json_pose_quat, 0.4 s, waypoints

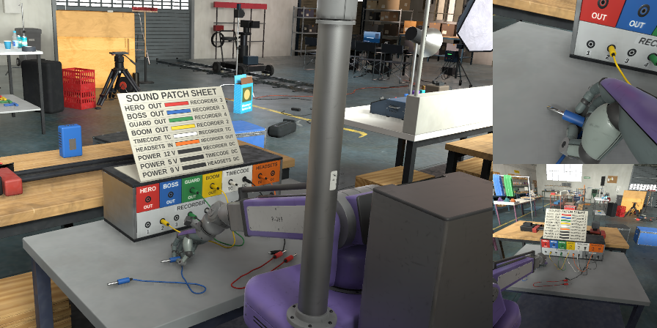R 674 109 -2, -2 46 -89, 100 -7 -5, 7, tips 17 29 104, 18 66 105, 7 36 87, -8 31 78, -18 32 70. Base. Camera -695 729 751, 81 -51 -28, -52 -85 4
{"arm": {"position": [0.674, 0.109, -0.002], "rotation": [0.178, -0.714, -0.659, -0.154], "gripper": 0.007, "thumb": [0.017, 0.029, 0.104], "index": [0.018, 0.066, 0.105], "middle": [0.007, 0.036, 0.087], "ring": [-0.008, 0.031, 0.078], "little": [-0.018, 0.032, 0.070]}, "base": [0.000, 0.000, 0.000]}

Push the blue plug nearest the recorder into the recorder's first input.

{"arm": {"middle": [0.006, 0.036, 0.087], "ring": [-0.009, 0.031, 0.078], "little": [-0.018, 0.033, 0.071]}}
